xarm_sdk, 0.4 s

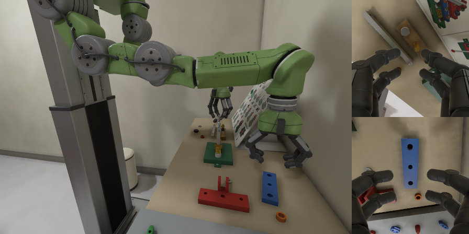R 636 -153 86, -1 1 -100, 98 -17 -1, 45, tips 18 -30 130, 18 31 131, -18 30 131, -18 -31 131. L 478 209 107, 0 0 -100, 78 -63 0, 30, tips 19 23 146, 18 -23 147, -18 -23 146, -18 23 146. Base. Camera 513 -601 345, -30 91 -28, 95 29 -6
right.set_servo_cartesian([635.9, -153.2, 86.2, -179.1, -0.4, 80.0])
right.set_gripper_position(303)
right.move_thumb(18.4, -30.4, 130.2)
right.move_index(18.4, 30.6, 130.6)
right.move_middle(-18.4, 30.5, 130.8)
right.move_ring(-18.4, -30.7, 130.7)
left.set_servo_cartesian([478.2, 209.1, 107.3, -179.9, 0.2, 51.1])
left.set_gripper_position(199)
left.move_thumb(18.6, 22.6, 146.5)
left.move_index(18.4, -22.9, 146.8)
left.move_middle(-18.4, -23.5, 146.4)
left.move_ring(-18.4, 23.5, 146.3)
base.move(0.0, 0.0, 0.0)

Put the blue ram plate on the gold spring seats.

right.set_servo_cartesian([634.1, -153.1, 56.7, -179.9, 0.1, 79.3])
right.set_gripper_position(302)
right.move_index(18.4, 30.8, 130.5)
right.move_middle(-18.4, 30.5, 130.7)
right.move_ring(-18.4, -30.4, 130.6)
left.set_servo_cartesian([478.1, 209.2, 107.4, -179.9, 0.2, 51.1])
left.set_gripper_position(201)
left.move_thumb(18.6, 22.7, 146.5)
left.move_index(18.4, -23.2, 146.9)
left.move_middle(-18.4, -23.4, 146.8)
left.move_ring(-18.4, 23.4, 146.6)
